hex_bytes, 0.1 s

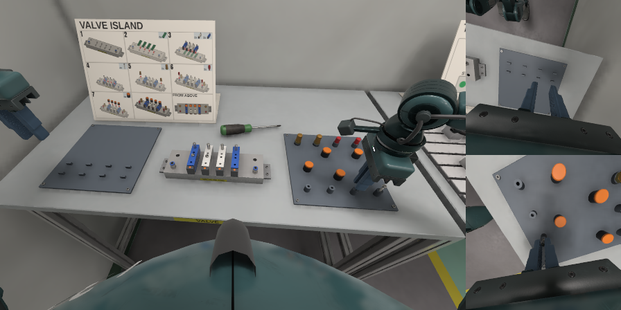R 295 382 258, 0 100 -1, 24 1 97, 8. L -410 273 307, 0 100 0, -100 0 7, 24. Base. Head 0 48. Camera 428, 0 74 67, 100 0 0

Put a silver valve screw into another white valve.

7FC7FC776800800800FF3800800800800800800C7D800800800800800
